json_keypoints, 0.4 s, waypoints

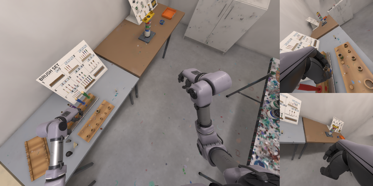R 440 -311 1120, 0 1 -100, 100 0 0, 24, tips 15 27 124, 22 66 125, 5 66 125, -11 40 66, -27 38 60. L 454 352 900, 1 0 -100, -86 50 -1, 11, tips 15 -34 124, 22 -60 125, 5 -59 125, -12 -42 56, -27 -38 52. Base. Head -14 68. Camera 215 -13 1685, 37 -9 -93, -23 -97 0
{"right": {"points": [440.2, -311.7, 1239.5, 418.3, -310.8, 1119.6, 461.8, -310.7, 1119.5], "thumb": [15.1, 27.3, 124.0], "index": [22.2, 65.8, 125.0], "middle": [5.0, 65.9, 125.1], "ring": [-11.3, 39.8, 65.5], "little": [-27.1, 37.9, 59.6]}, "left": {"points": [452.3, 352.6, 1020.4, 440.4, 359.8, 900.2, 466.8, 344.4, 900.6], "thumb": [14.7, -34.1, 124.1], "index": [21.6, -60.0, 125.5], "middle": [5.0, -59.4, 125.4], "ring": [-11.7, -42.0, 55.9], "little": [-27.4, -38.4, 52.3]}, "base": [0.0, 0.0, 0.000], "head": [-0.236, 1.182]}

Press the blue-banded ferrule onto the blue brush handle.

{"right": {"points": [440.5, -311.8, 1239.7, 418.4, -310.9, 1119.7, 462.3, -310.9, 1119.7], "thumb": [15.1, 26.5, 124.0], "index": [22.6, 65.6, 124.9], "middle": [5.0, 66.4, 125.0], "ring": [-11.4, 39.7, 65.2], "little": [-27.4, 38.0, 59.1]}, "left": {"points": [517.6, 352.3, 1095.0, 512.2, 353.4, 974.7, 529.5, 343.4, 975.5], "thumb": [16.8, -52.8, 117.5], "index": [20.7, -49.8, 121.4], "middle": [5.0, -49.8, 121.2], "ring": [-11.7, -43.1, 55.6], "little": [-27.5, -40.0, 50.7]}}
